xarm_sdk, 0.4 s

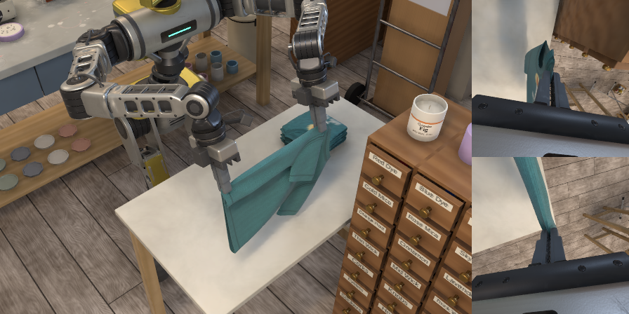R 603 -219 308, 30 1 -96, 95 3 30, 4. L 593 80 308, 30 1 -95, 95 3 30, 4. Base. Camera 1236 -658 1139, -58 43 -70, 62 79 -2
right.set_servo_cartesian([603.0, -218.8, 307.9, 162.8, -0.1, 91.6])
right.set_gripper_position(28)
left.set_servo_cartesian([592.7, 80.3, 308.5, 162.7, 0.1, 91.5])
left.set_gripper_position(31)
base.move(0.0, 0.0, 0.0)

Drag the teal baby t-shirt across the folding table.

right.set_servo_cartesian([585.5, -221.0, 293.7, 161.9, -0.1, 91.5])
right.set_gripper_position(4)
left.set_servo_cartesian([575.3, 81.0, 293.8, 161.7, -0.1, 91.5])
left.set_gripper_position(6)
